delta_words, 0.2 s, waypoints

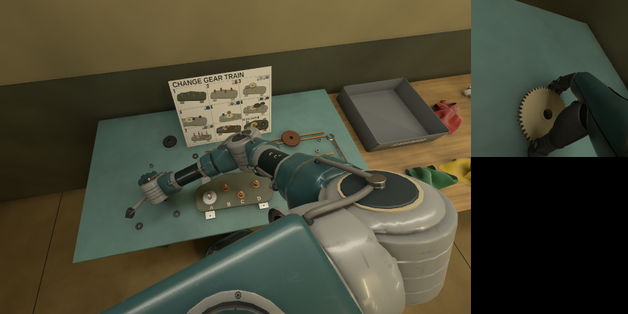R -341 752 215, 0 100 0, -77 0 63, 96, tips 15 -9 124, 24 102 125, 6 102 125, -10 40 61, -21 39 55. Base. Camera 1616, 0 90 45, 100 0 0

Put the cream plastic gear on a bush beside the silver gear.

R right 1 up 5 tipaway 0 close 15t500508502i500496501m500493501r500500498l500500498 B500500500
